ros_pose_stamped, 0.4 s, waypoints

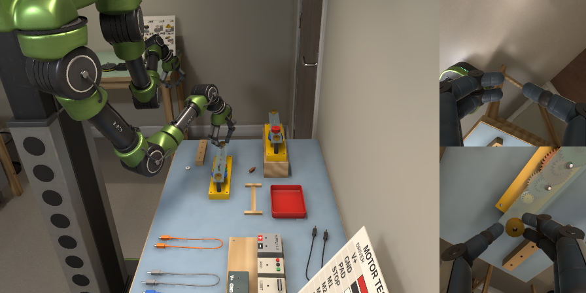R 376 286 98, 0 0 -100, -71 -70 0, 24, tips 0 -21 145, 12 20 147, -12 20 147. L 100 759 142, 0 0 -100, 85 53 0, 22, tips 0 20 130, 12 -19 130, -12 -19 131. Base. Camera 499 -1005 851, -9 85 -51, 100 7 -5
right_pose: {position: {x: 0.3759, y: 0.2860, z: 0.0985}, orientation: {x: -0.923, y: 0.386, z: 0.001, w: 0.001}}
right_gripper: {position: 0.0242}
right_thumb: {thumb_x: 0.0000, thumb_y: -0.0209, thumb_z: 0.1454}
right_index: {index_x: 0.0115, index_y: 0.0205, index_z: 0.1467}
right_middle: {middle_x: -0.0115, middle_y: 0.0203, middle_z: 0.1467}
left_pose: {position: {x: 0.1003, y: 0.7591, z: 0.1416}, orientation: {x: 0.486, y: 0.874, z: -0.001, w: 0.001}}
left_gripper: {position: 0.0219}
left_thumb: {thumb_x: 0.0000, thumb_y: 0.0202, thumb_z: 0.1296}
left_index: {index_x: 0.0115, index_y: -0.0186, index_z: 0.1302}
left_middle: {middle_x: -0.0115, middle_y: -0.0190, middle_z: 0.1306}
base: {forward: 0.0000, left: 0.0000, turn_left: 0.000}

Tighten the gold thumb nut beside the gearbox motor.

right_pose: {position: {x: 0.3757, y: 0.2859, z: 0.0984}, orientation: {x: -0.922, y: 0.386, z: 0.001, w: 0.001}}
right_gripper: {position: 0.0024}
right_thumb: {thumb_x: 0.0000, thumb_y: -0.0111, thumb_z: 0.1436}
right_index: {index_x: 0.0115, index_y: 0.0115, index_z: 0.1448}
right_middle: {middle_x: -0.0115, middle_y: 0.0121, middle_z: 0.1451}
left_pose: {position: {x: 0.1001, y: 0.7591, z: 0.1416}, orientation: {x: 0.486, y: 0.874, z: -0.001, w: 0.001}}
left_gripper: {position: 0.0222}
left_thumb: {thumb_x: 0.0000, thumb_y: 0.0203, thumb_z: 0.1295}
left_index: {index_x: 0.0115, index_y: -0.0187, index_z: 0.1302}
left_middle: {middle_x: -0.0115, middle_y: -0.0191, middle_z: 0.1305}
